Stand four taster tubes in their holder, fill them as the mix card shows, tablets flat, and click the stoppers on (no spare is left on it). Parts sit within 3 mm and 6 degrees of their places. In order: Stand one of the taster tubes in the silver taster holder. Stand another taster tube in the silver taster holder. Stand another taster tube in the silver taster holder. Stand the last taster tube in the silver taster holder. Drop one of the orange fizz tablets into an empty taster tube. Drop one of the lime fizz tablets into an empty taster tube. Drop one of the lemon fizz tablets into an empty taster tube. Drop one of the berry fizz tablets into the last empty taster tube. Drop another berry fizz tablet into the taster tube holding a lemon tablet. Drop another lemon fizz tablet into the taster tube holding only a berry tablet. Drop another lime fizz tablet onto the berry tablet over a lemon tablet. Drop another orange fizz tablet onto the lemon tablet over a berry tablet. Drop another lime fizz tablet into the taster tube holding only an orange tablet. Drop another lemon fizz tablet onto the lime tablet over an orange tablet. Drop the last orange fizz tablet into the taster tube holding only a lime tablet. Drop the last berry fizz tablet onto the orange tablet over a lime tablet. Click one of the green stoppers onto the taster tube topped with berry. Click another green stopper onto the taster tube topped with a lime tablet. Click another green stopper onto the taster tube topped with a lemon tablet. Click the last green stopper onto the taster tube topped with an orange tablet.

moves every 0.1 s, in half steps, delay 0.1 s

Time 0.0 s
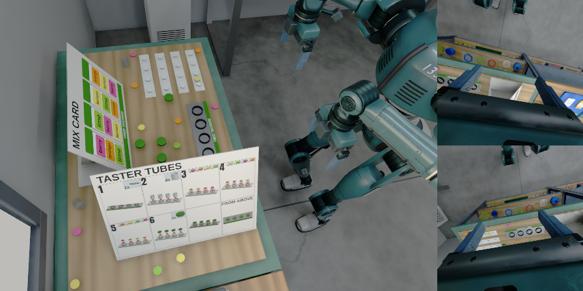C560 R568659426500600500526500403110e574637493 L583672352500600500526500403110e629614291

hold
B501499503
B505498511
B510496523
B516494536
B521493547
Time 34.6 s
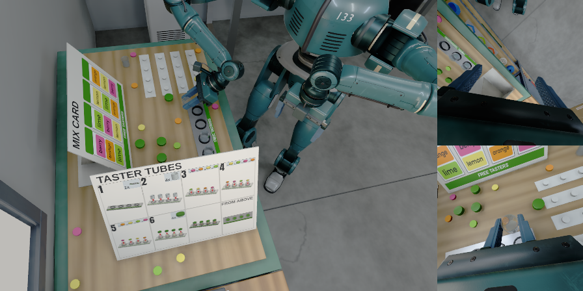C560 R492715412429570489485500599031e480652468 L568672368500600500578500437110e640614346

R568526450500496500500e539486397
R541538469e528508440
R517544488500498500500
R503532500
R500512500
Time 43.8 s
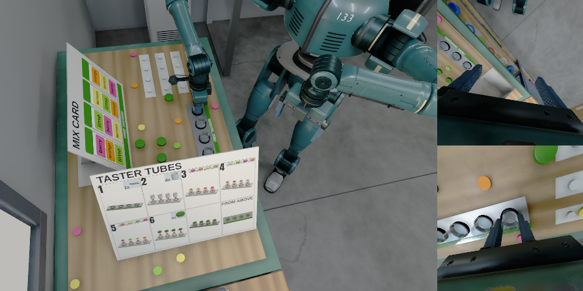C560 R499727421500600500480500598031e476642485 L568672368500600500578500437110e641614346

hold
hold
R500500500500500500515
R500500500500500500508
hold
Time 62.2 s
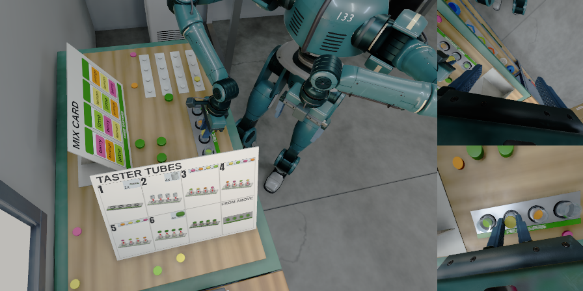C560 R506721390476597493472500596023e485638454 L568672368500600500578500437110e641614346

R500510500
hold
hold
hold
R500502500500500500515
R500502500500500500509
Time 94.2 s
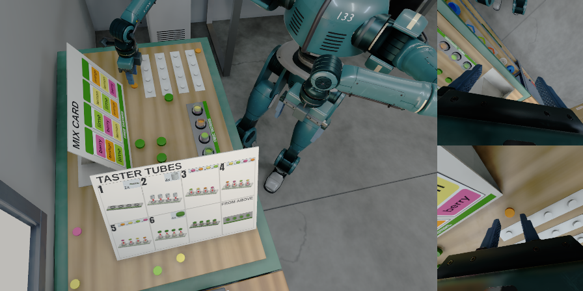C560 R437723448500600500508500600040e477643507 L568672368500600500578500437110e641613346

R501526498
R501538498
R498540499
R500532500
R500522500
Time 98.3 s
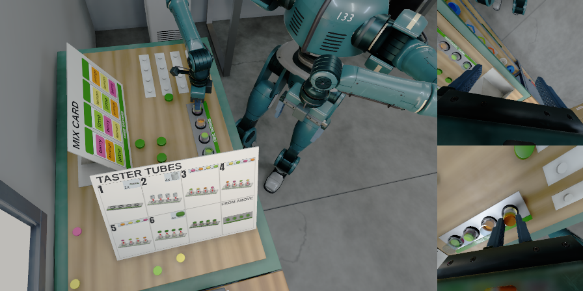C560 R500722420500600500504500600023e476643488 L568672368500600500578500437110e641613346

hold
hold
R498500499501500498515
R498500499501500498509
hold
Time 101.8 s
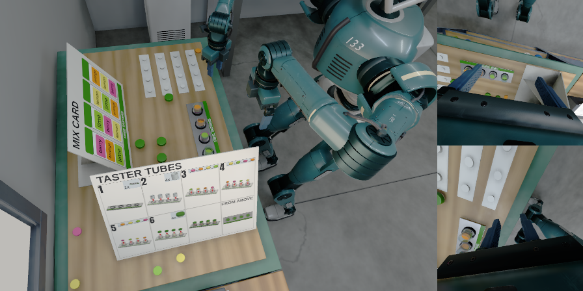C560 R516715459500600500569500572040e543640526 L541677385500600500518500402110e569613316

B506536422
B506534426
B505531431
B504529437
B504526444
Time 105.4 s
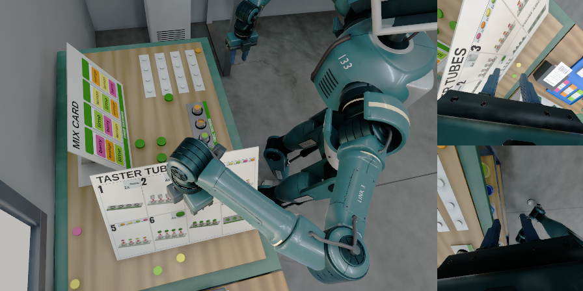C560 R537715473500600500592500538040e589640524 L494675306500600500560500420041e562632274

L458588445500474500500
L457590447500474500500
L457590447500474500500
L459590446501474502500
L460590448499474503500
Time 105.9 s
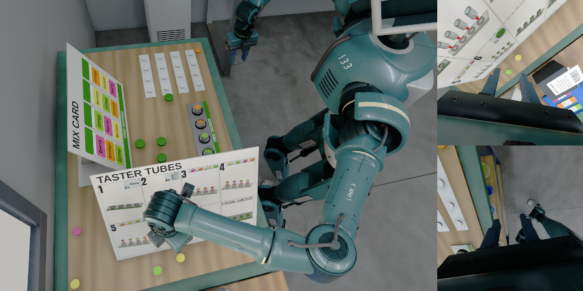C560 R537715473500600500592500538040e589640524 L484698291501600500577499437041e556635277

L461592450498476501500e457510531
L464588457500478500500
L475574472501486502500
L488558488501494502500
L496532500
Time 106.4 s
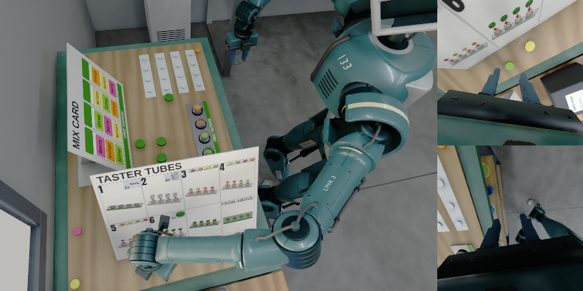C560 R537715473500600500592500538040e589640524 L476720280501600500587499451041e546640283

hold
hold
L500500500
L500504500
L499518498
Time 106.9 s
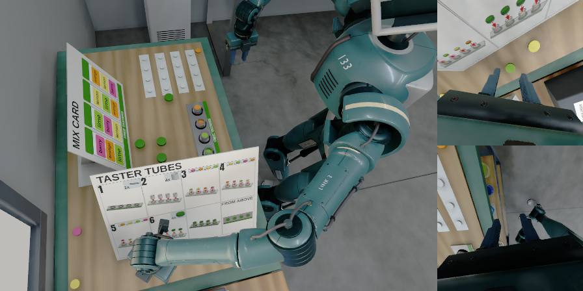C560 R537715473500600500592500538040e589640524 L476723280500600500588500452041e546641284

L499532498
L499538498498500501500
L499536498
L499526498
L500518500500500500477
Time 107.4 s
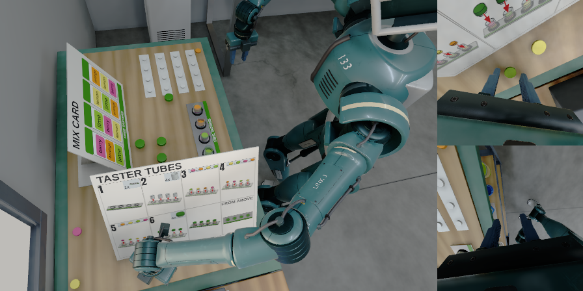C560 R537715473500600500592500538040e589640524 L476731280500600500588500452041e544644286

L500508500500496500500
L500502500500494500500
hold
hold
hold
hold
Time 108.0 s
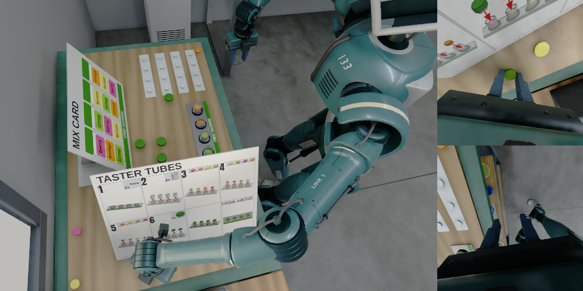C560 R537715473500600500592500538040e589640524 L476733280500600500589500454024e544645286

L500476500
L501450502
L501420506
L504404513
L510400531
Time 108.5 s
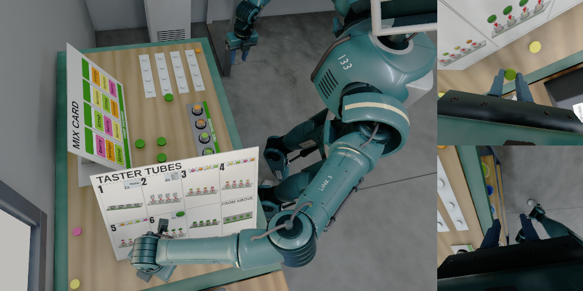C560 R537715473500600500592500538040e589640524 L476718281500600500589500454024e548639282

L518404547
L519406559e522472485
L519406562e514474491
L518408560e507476497
L518408560502498499500e504474500
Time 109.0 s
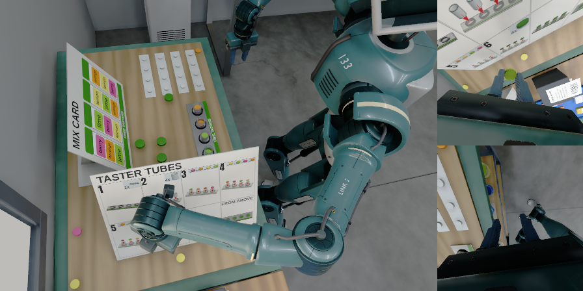C560 R537715473500600500592500538040e589640524 L480692296500600499589500454024e554632278

L519410562
L518410565
L519412568
L518416571
L521420576
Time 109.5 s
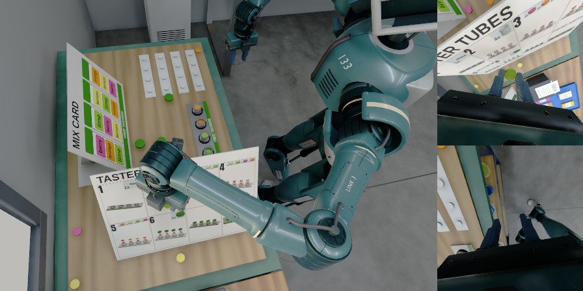C560 R537715473500600500592500538040e589640524 L485669313500600500589500455024e552625280

L520428584
L520444593e473462533
L519464600e472462538
L520490603
L520512606
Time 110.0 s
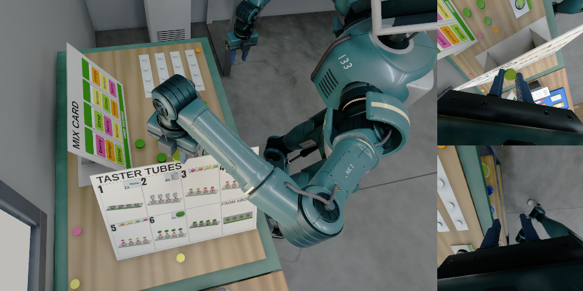C560 R537715473500600500592500538040e589640524 L490656338500600500589500455024e545617289

L520536601
L517552596
L516564590e467498542
L516570585
L519576582
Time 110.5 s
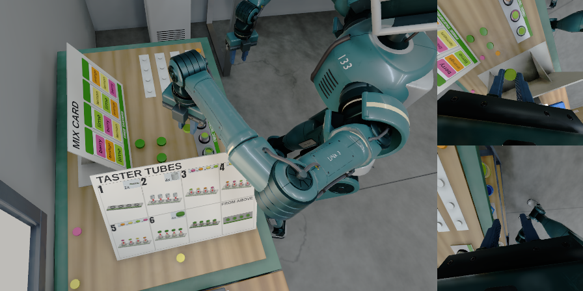C560 R537715473500600500592500538040e589640524 L494670363500600500589500455024e536616300

L517578578
L516580576
L516580576
L517582574
L515582573
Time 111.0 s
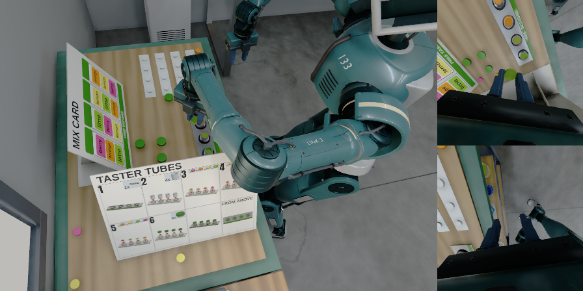C560 R537715473500600500592500538040e589640524 L498691383500600500589500455024e526622315

L515584573e472530571
L516582575
L517582572
L516580566
L509570547
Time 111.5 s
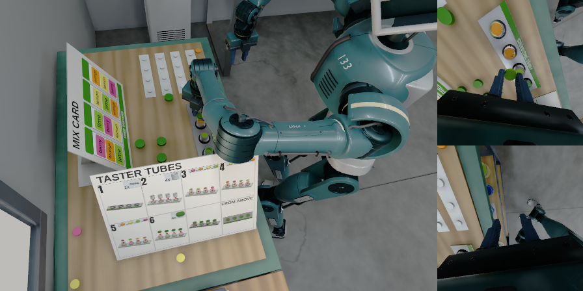C560 R537715473500600500592500538040e589640524 L502713402500600500589499455024e519632334

L504554527500502500500
L503528510
L501508502
hold
hold
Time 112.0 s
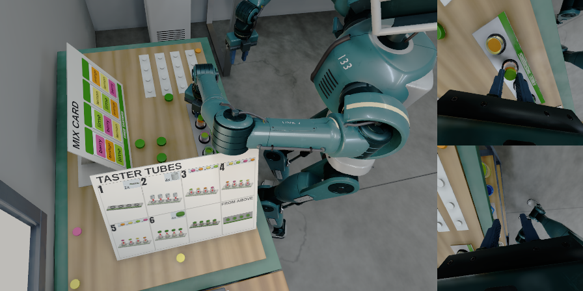C560 R537715473500600500592500538040e589640524 L503721406500600500589499454024e519636338

L499504498
L498508496
L497512495501500502500
L498510496
hold
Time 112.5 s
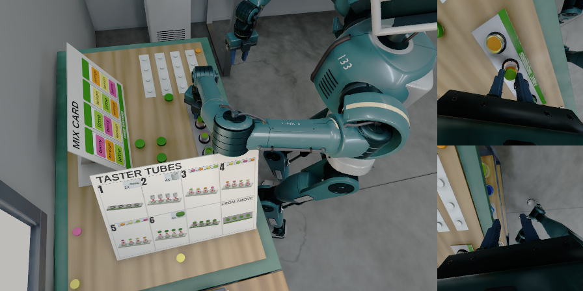C560 R537715473500600500592500538040e589640524 L502722405500600500589500454024e519637338

L500502500
hold
hold
L500502500500500500515
L500502500500500500509
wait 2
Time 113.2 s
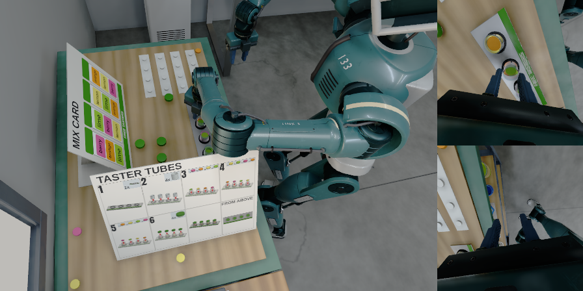C560 R537715473500600500592500538040e589640524 L503723405500600500589500454033e519637338

L499488498500500500509
L500466496499498498500
L497442479501496497500
L492426455502492499500e509454449
L487418435500490500500
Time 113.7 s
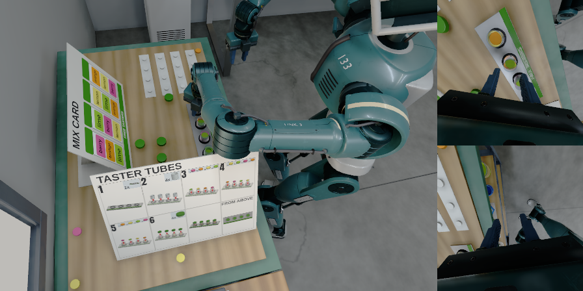C560 R537715473500600500592500538040e589640524 L502712400501600501590500457042e520631331

L486418429500488500500
L488418428500488500500
L487416426499488498500
L487416426499488498500
L487416426499488498500
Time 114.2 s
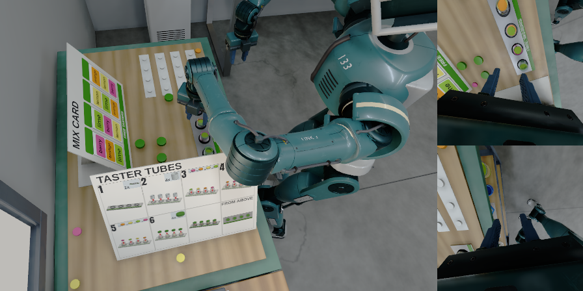C560 R537715473500600500592500538040e589640524 L499690381501600501594500467042e527621312

L488418424500488500500e538472440
L486420425502488499500e540474443
L485422423502486499500
L483424422502486499500
L483428417500486500500
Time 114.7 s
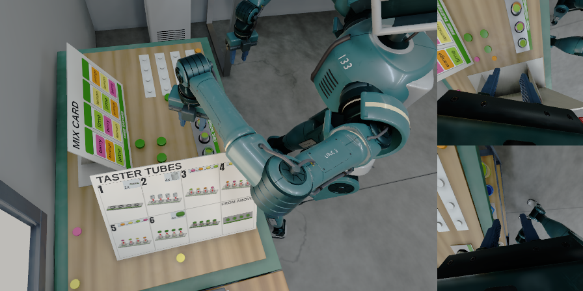C560 R537715473500600500592500538040e589640524 L495669361501600503598500478042e538616297

L485434414501486497500
L487446407502486499500
L484462401504484498500
L481484396504484498500e539516457
L481508396506484499500e541526456
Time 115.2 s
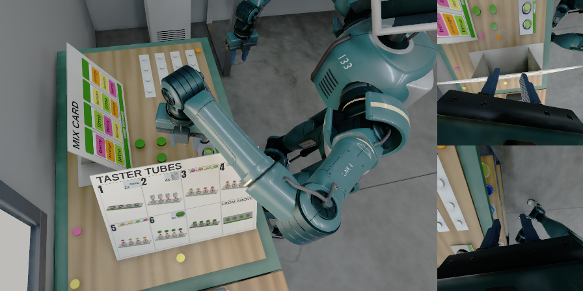C560 R537715473500600500592500538040e589640524 L492656335501600506600499492042e548618286

L482534402506484499500e537534460
L483556408506484499500e536540463
L482572420507486501500e530538470
L485584432507486501500
L484590439506486499500
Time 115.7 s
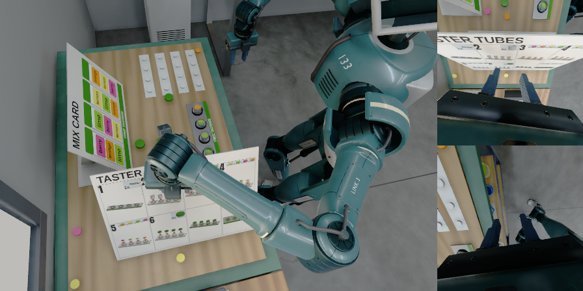C560 R537715473500600500592500538040e589640524 L488672313500599513600500505042e557628277

L485594445506488499500
L487598449507488501500
L487598451506486504500
L494598454506486504500
L501600455507486501500
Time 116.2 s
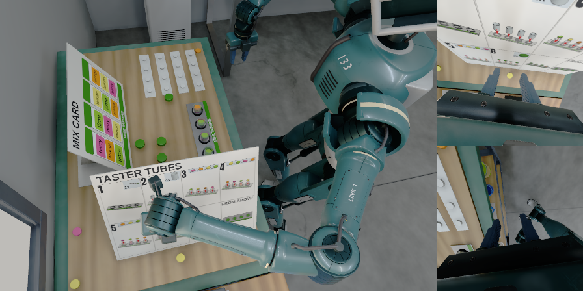C560 R537715473500600500592500538040e589640524 L485697299497598519598499517042e560636274

L514596456507484501500
L530590457505482502500
L535578468505484502500
L524564482504490503500
L513542494
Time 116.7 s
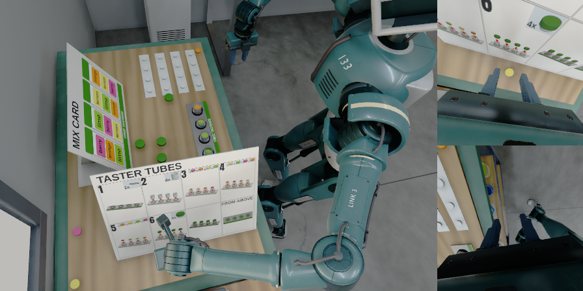C560 R537715473500600500592500538040e589640524 L491719290493597524595499530042e565640272

hold
hold
hold
L498500501
L497510499
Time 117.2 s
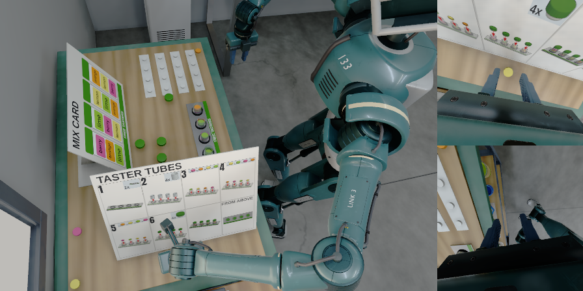C560 R537715473500600500592500538040e589640524 L492722290493597524595500530042e566641272

L497528499
L497540499
L499542498
L500534500
L500524500
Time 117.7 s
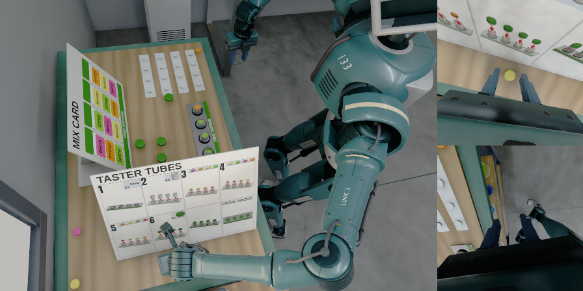C560 R537715473500600500592500538040e589640524 L491730289493597524595500530042e562642273

L498514501500498500477
L500506500500496500500
L500502500500496500500
hold
L499500498500498500500
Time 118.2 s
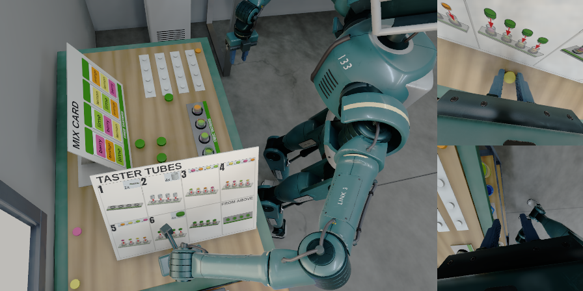C560 R537715473500600500592500538040e589640524 L491732290492597524595500532024e561642274

hold
L500500500500500500494
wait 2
L499476498
L499450498
L493422503500498500500
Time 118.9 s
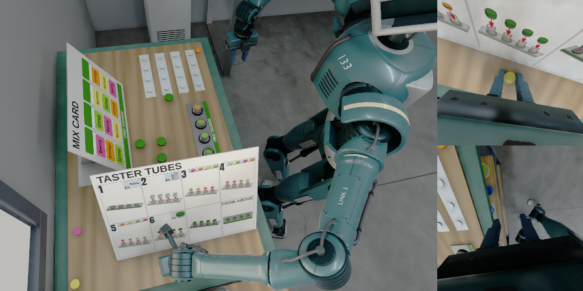C560 R537715473500600500592500538040e589640524 L491729289492597524594500533024e563642273

L483406510500496500500
L464404522499490498500
L453410531497486499500
L460408541497482499500e477478513
L477402544500480500500e490478507
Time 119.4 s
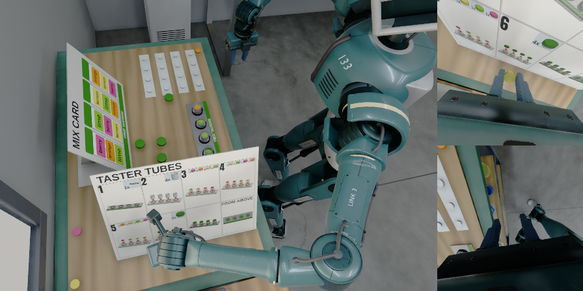C560 R537715473500600500592500538040e589640524 L483706294491597522592500540024e562638273

L493400545503478501500e501478502
L505402547503478501500e504486498
L510404548502478499500
L514406553502480499500
L515408559500478500500
